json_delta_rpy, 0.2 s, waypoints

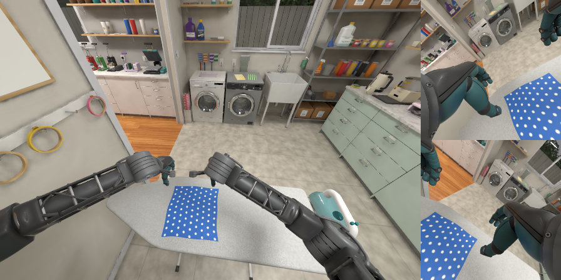R 600 -57 1118, 0 0 -100, 99 -12 0, 64, tips 15 8 124, 21 87 126, 4 86 125, -12 87 122. L 621 135 1120, 0 0 -100, -99 13 0, 63, tips 15 -8 124, 21 -86 125, 4 -86 125, -12 -86 121. Base. Head -6 41. Camera 244 -8 1644, 75 -7 -66, -10 -100 0

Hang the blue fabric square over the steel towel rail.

{"right": {"position": {"x": -0.1, "y": 0.0, "z": -27.0}, "thumb": {"thumb_x": 0.1, "thumb_y": -0.3, "thumb_z": 0.0}, "middle": {"middle_x": 0.0, "middle_y": -0.2, "middle_z": 0.0}, "ring": {"ring_x": 0.0, "ring_y": -0.2, "ring_z": 0.0}}, "left": {"position": {"x": -0.1, "y": 0.0, "z": -27.0}, "thumb": {"thumb_x": 0.1, "thumb_y": 0.2, "thumb_z": 0.0}, "index": {"index_x": 0.0, "index_y": -0.2, "index_z": 0.0}, "middle": {"middle_x": 0.0, "middle_y": -0.2, "middle_z": 0.0}, "ring": {"ring_x": 0.0, "ring_y": -0.2, "ring_z": 0.0}}, "base": {"forward": -0.1, "left": -0.3, "turn_left": 0.0}, "head": {"pan": -0.1, "tilt": 0.0}}
